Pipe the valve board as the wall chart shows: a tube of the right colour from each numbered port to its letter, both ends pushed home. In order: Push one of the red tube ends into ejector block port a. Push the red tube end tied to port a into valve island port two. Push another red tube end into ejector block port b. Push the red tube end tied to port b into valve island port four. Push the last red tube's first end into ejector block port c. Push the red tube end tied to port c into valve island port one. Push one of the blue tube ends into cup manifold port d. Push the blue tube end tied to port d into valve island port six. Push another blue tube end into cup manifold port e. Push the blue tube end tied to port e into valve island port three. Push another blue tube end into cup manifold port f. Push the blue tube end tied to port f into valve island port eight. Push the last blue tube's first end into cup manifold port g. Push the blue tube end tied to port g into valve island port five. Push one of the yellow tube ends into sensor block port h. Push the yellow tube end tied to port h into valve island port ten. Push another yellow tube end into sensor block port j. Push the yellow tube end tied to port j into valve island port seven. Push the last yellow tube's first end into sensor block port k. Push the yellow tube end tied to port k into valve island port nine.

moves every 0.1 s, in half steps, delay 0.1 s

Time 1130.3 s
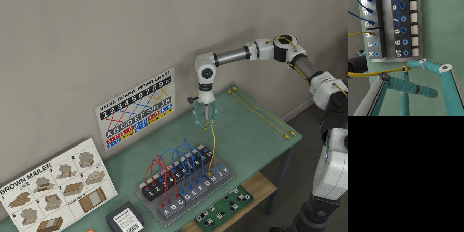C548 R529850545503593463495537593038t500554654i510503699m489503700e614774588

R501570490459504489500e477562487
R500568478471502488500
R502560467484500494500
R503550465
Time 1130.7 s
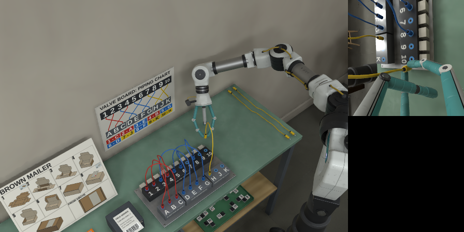C548 R529862543508581443500558582038t500554654i510503699m489503700e610783585

R504538466
R504526473
R502516482
hold
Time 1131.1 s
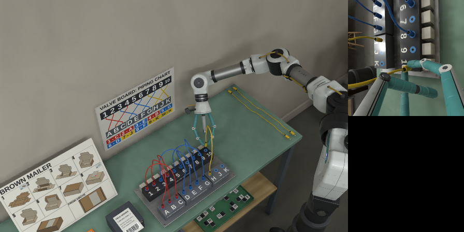C548 R529868538508580441500559581038t500554654i510503699m489503700e609785585

hold
hold
R501502494505500497500
R499506491510500493500
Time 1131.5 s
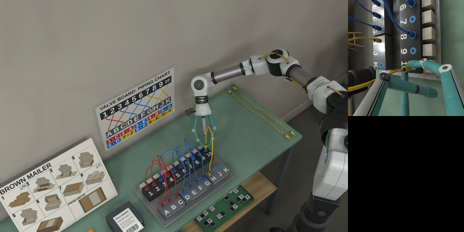C548 R529869537508581441500559581038t500554654i510503699m489503700e609786585

R499508491510500493500
R498508494
R502508499
R503506498
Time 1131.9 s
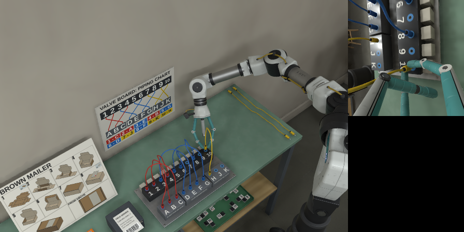C548 R529871536511583445502555583038t500554654i510503699m489503700e607785583

R503504498
R502502496
hold
hold
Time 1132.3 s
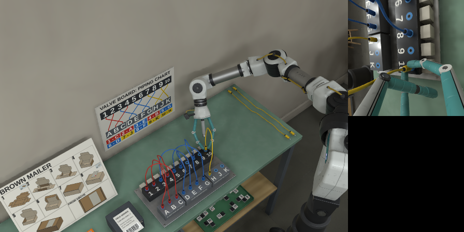C548 R529872537511583445502555584038t500554654i510503699m489503700e607786583

hold
Ri492498497m507499498
Rm507498498
R502498499
Ri492498497m508498497
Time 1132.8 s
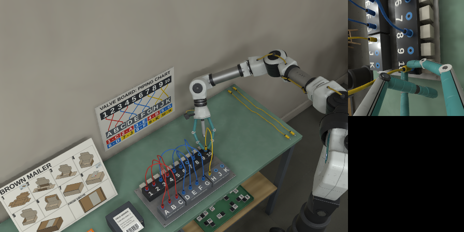C548 R529872537511583445502555584038t500554654i510503699m488503700e607786583

hold
Ri493497497m508498497
hold
hold
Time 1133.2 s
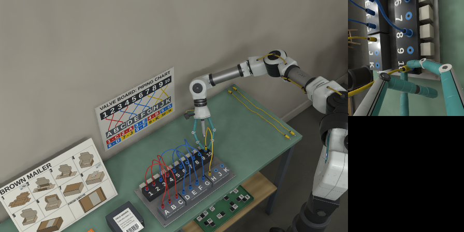C548 R529872537511583445502555584037t500554654i510502699m488502699e607786583

Ri492503501m510502500
Ri488505501m513506501
Ri487507501m514508501
Ri483506498m517506498
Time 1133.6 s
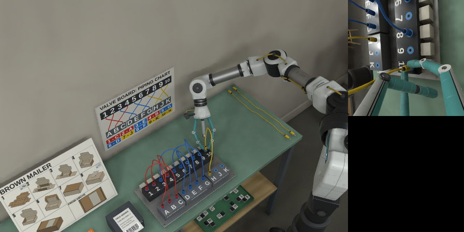C548 R529872537511583445502555583038t500554654i510504701m489504701e607786583

Ri480502495m520500494
Ri480500493m520496493
hold
hold
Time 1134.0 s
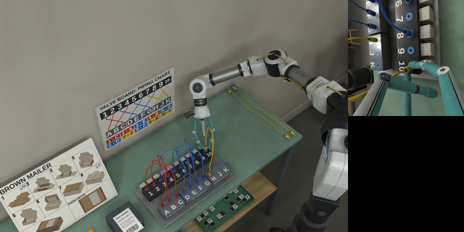C548 R529872537511583445502555583040t500554654i509507703m489510703e607786583

hold
hold
hold
R501504494
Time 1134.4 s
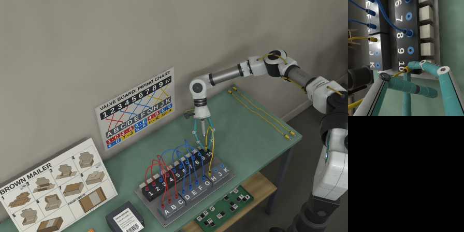C548 R529872537511583445502555583039t500554654i508506702m489509703e607786583

hold
R501504494
hold
hold
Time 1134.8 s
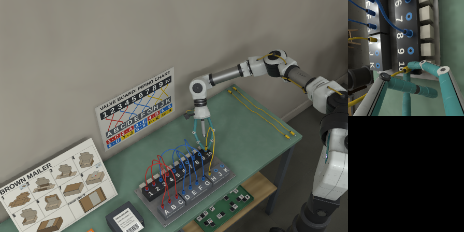C548 R529872537511583445502555583039t500554654i508506702m488509703e607786583

R499506496
hold
R499506496
Ri498497497
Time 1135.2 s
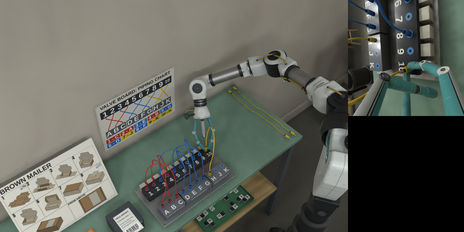C548 R529872536511583445502555583039t500554654i507506701m488508703e606786583

Ri497495496
Ri496495496
Ri488495495
Ri482495494
